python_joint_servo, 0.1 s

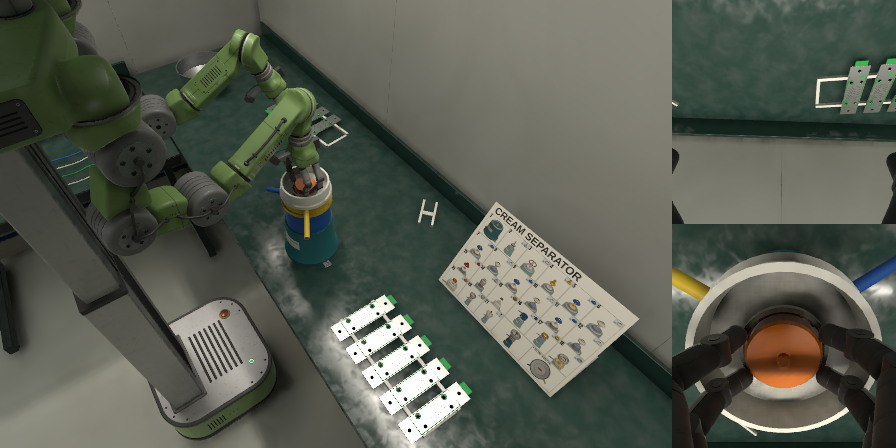R joints -10 -23 82 56 115 154 35, 466 -131 1068, 0 0 -100, 0 100 0, 51, tips 19 -34 147, 18 33 146, -18 33 146, -18 -33 146. L joints -7 -16 75 62 137 118 56, 580 149 1111, 42 0 -91, 0 100 0, 126, tips 19 88 138, 18 -88 137, -18 -88 137, -18 88 138. Torso joints 848. Base. Camera 70 -902 1919, 35 54 -77, 83 -56 -2
right.servo_j([-0.172, -0.400, 1.431, 0.980, 2.006, 2.684, 0.607])
right.gripper.move(0.051)
right.move_thumb(0.019, -0.034, 0.147)
right.move_index(0.018, 0.033, 0.146)
right.move_middle(-0.018, 0.033, 0.146)
right.move_ring(-0.018, -0.033, 0.146)
left.servo_j([-0.127, -0.288, 1.307, 1.089, 2.387, 2.064, 0.980])
left.gripper.move(0.126)
left.move_thumb(0.019, 0.088, 0.138)
left.move_index(0.018, -0.088, 0.137)
left.move_middle(-0.018, -0.088, 0.137)
left.move_ring(-0.018, 0.088, 0.138)
torso.move(0.848)
base.move(0.000, 0.000, 0.000)

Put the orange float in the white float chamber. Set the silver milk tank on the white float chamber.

right.gripper.move(0.055)
right.move_thumb(0.019, -0.036, 0.147)
right.move_index(0.018, 0.036, 0.146)
right.move_middle(-0.018, 0.036, 0.146)
right.move_ring(-0.018, -0.036, 0.146)
left.move_index(0.018, -0.089, 0.138)
